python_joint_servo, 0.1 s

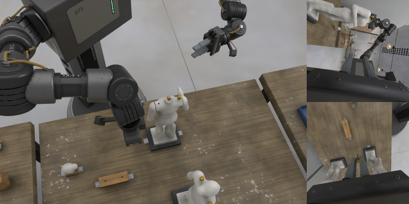R joints 123 24 -119 98 -71 28 -78, 543 -210 326, 0 1 -100, -85 52 0, 11. L joints 63 63 -76 102 -18 61 -31, 460 213 320, -19 -98 1, -5 2 100, 30. Torso joints 705. Base. Camera 793 -386 1149, -31 34 -89, 71 70 2
right.servo_j([2.155, 0.415, -2.085, 1.706, -1.231, 0.492, -1.355])
right.gripper.move(0.011)
left.servo_j([1.095, 1.102, -1.319, 1.785, -0.309, 1.071, -0.546])
left.gripper.move(0.030)
torso.move(0.705)
base.move(0.000, 0.000, 0.000)

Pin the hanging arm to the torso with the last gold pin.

right.servo_j([2.249, 0.284, -2.075, 1.624, -1.242, 0.630, -1.313])
right.gripper.move(0.000)
left.servo_j([1.095, 1.103, -1.318, 1.786, -0.309, 1.071, -0.546])
